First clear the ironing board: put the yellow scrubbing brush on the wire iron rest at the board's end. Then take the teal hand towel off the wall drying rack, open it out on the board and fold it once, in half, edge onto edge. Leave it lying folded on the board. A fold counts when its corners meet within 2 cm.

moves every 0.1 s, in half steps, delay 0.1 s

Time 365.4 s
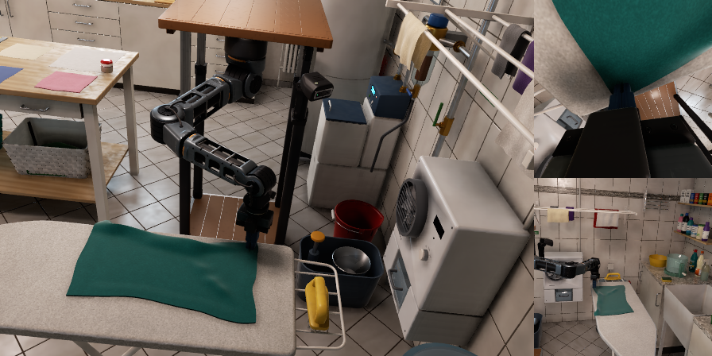C534 R513724487499600499404500528004e442658541

R530504504501494498500
hold
hold
hold
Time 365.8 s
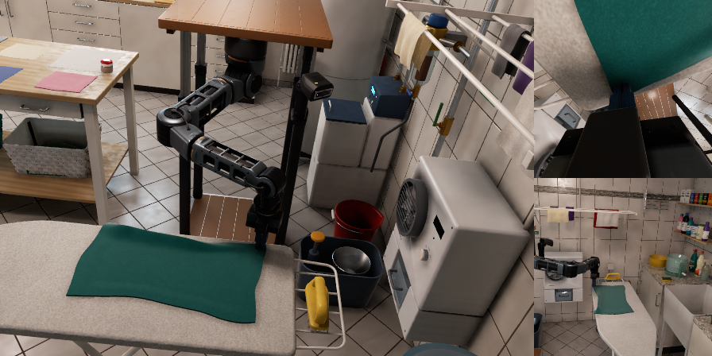C534 R518724487499600499403499524004e446658538

hold
R504478501499500497500
R497450497494498498540e488470504
R468436481490496499540e475456511
R439440463485494501540
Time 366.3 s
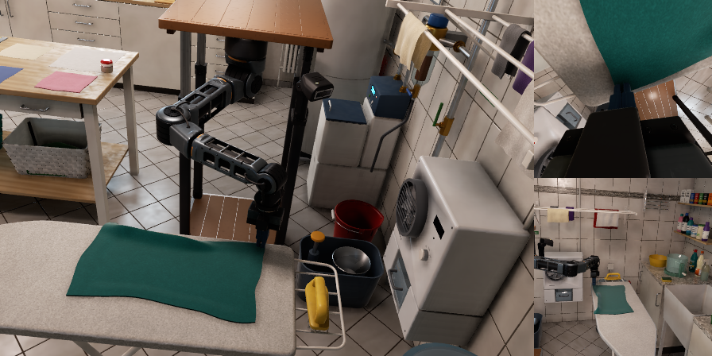C534 R518719487499600498403500524004e445655539

R419456452480494502540
R410474449480492504540
R404482447480490504540e451494534
R405482445478490503540e456492532
